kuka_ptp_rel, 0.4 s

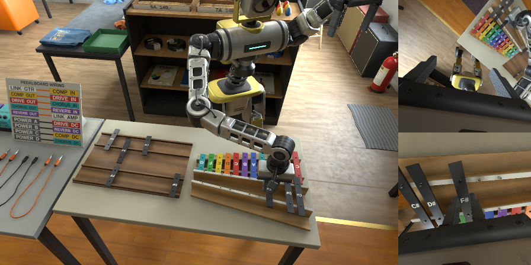R joints 72 23 -77 66 -107 89 70, 548 -140 75, 0 0 -100, -47 -88 0, 21. L joints 147 21 -106 68 -42 115 -129, 385 122 537, 0 0 -100, 0 -100 0, 110. Torso joints 442. Base. Camera 944 -542 852, -67 24 -70, 34 94 0

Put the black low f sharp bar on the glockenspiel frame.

R: PTP_REL {A1 -0.15, A2 -0.15, A3 -0.04, A4 -0.44, A5 0.04, A6 -0.19, A7 -0.28}
R: GRIP(36.4)
L: PTP_REL {A1 -0.03, A2 -0.05, A3 -0.01, A4 -0.09, A5 -0.01, A6 0.02, A7 -0.04}
